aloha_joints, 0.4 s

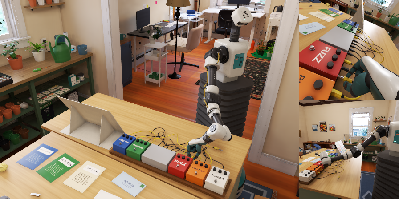R joints 40 26 41 -16 -96 135, 440 -601 48, 17 -23 -96, -86 -52 -3, 4, tips 15 33 123, 16 60 125, 6 44 66, -10 42 59, -22 41 53. Torso joints 430. Base. Camera 1366 -1306 1051, -80 37 -48, 42 91 0
[0.693, 0.461, 0.719, -0.286, -1.680, 2.353, 0.05, 0.015, 0.033, 0.123, 0.016, 0.060, 0.125, 0.006, 0.044, 0.066, -0.010, 0.042, 0.059, -0.022, 0.041, 0.053, 0.430, 0.000, 0.000, 0.000]

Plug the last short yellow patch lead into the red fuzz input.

[0.678, 0.459, 0.738, -0.282, -1.688, 2.357, 0.04, 0.015, 0.033, 0.123, 0.016, 0.059, 0.125, 0.006, 0.044, 0.070, -0.010, 0.041, 0.062, -0.021, 0.040, 0.056, 0.430, 0.000, 0.000, 0.000]
